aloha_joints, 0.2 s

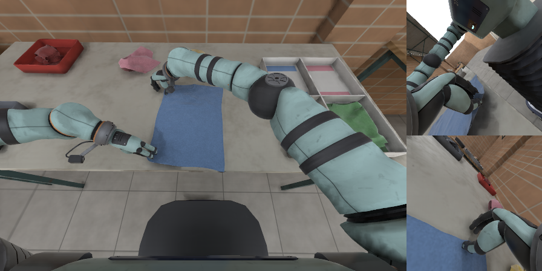R joints 99 7 -82 39 115 -41 -8, 629 179 16, 6 12 -99, 44 89 14, 27, tips 12 20 105, 18 59 105, 3 59 105. L joints 81 94 -91 132 -40 41 76, 331 168 42, -6 -34 -94, 17 92 -34, 0, tips 13 -36 102, 17 -47 104, 3 -48 104. Torso joints 156. Base. Head 0 49. Camera 191 2 448, 46 0 -89, 0 -100 0
[1.408, 1.636, -1.590, 2.310, -0.704, 0.718, 1.332, 0.00, 0.013, -0.036, 0.102, 0.017, -0.047, 0.104, 0.003, -0.048, 0.104, 1.734, 0.122, -1.429, 0.687, 2.006, -0.720, -0.144, 0.33, 0.012, 0.020, 0.105, 0.018, 0.059, 0.105, 0.003, 0.059, 0.105, 0.156, 0.000, 0.000, 0.000, 0.000, 0.849]

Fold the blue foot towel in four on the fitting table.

[1.373, 1.626, -1.595, 2.291, -0.705, 0.730, 1.277, 0.00, 0.015, -0.047, 0.097, 0.017, -0.037, 0.100, 0.004, -0.045, 0.103, 1.725, 0.117, -1.424, 0.678, 2.005, -0.713, -0.160, 0.36, 0.010, 0.017, 0.104, 0.018, 0.059, 0.105, 0.003, 0.059, 0.105, 0.156, 0.000, 0.000, 0.000, 0.000, 0.849]
